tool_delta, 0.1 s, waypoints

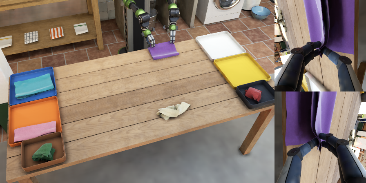R 121 1329 1715, 45 68 -58, 41 -73 -54, 0, tips 0 -10 145, 12 5 147, -12 8 146. L 291 1330 1769, -3 68 -73, 2 73 68, 0, tips 0 9 146, 12 -6 147, -12 -5 147. Base. Camera 1393, 0 74 67, 100 0 0

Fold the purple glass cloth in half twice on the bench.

R506473499500500500501t500507497i500493497m500496498 L507526497500500500500t500495498i500504498m500505498 B500500500
